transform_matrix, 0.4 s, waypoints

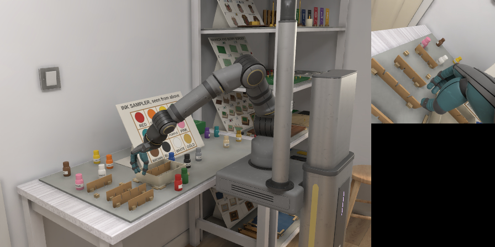R 348 387 99, 1 0 -100, 100 2 1, 20, tips 13 23 104, 18 55 105, 3 56 105. Base. Camera -504 1159 559, 62 -74 -25, -77 -64 -2
matrix: -0.023 1.000 0.009 0.348 1.000 0.023 0.003 0.387 0.003 0.009 -1.000 0.099; gripper: 0.020; thumb: 0.013 0.023 0.104; index: 0.018 0.055 0.105; middle: 0.003 0.056 0.105
base: 0.000 0.000 0.000

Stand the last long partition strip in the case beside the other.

matrix: -0.005 1.000 -0.002 0.350 1.000 0.005 0.000 0.422 0.000 -0.002 -1.000 0.067; index: 0.018 0.056 0.105; middle: 0.003 0.055 0.105
